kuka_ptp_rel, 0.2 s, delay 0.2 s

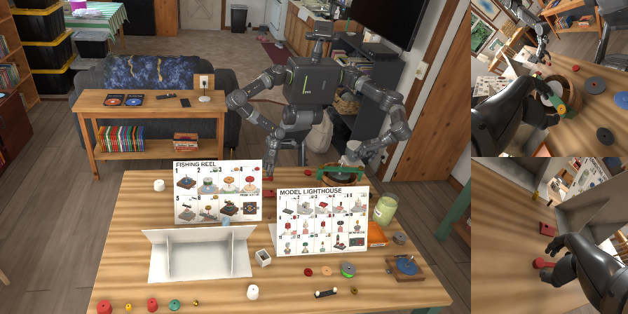R joints 72 56 -124 121 12 -74 125, 352 -276 51, 5 -3 -100, 89 -46 6, 39, tips 15 20 124, 24 74 125, 6 74 125, -10 40 66, -21 39 59. L joints 86 22 -88 48 124 -89 -91, 530 139 259, 0 -2 -100, 43 90 -2, 41, tips 15 -19 125, 23 -75 126, 6 -75 126, -10 -40 66, -22 -39 60. Torso joints 381. Base. Camera 1709 -743 1161, -80 15 -58, 14 99 6

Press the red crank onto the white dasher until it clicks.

R: PTP_REL {A1 -0.42, A2 -0.43, A3 0.06, A4 -0.67, A5 -0.17, A6 0.23, A7 0.24}
R: GRIP(39.2)
